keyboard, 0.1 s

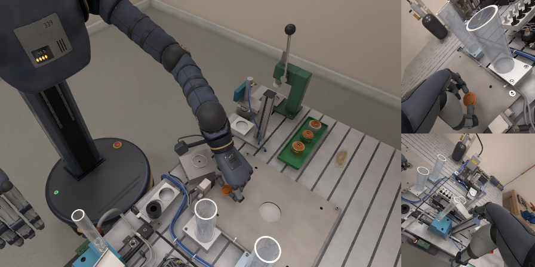R -302 427 211, 0 100 0, 78 0 -63, 96, tips 15 -12 123, 21 106 124, 4 106 125, -13 107 122, -28 104 102. L 78 674 372, 0 100 0, -60 0 80, 16, tips 17 -22 107, 18 -62 108, 6 -44 64, -10 -41 57, -22 -41 52. Camera 722, 0 76 65, 100 -1 0

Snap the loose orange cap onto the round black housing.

L> a21 r10 s1 q2 j1 x15
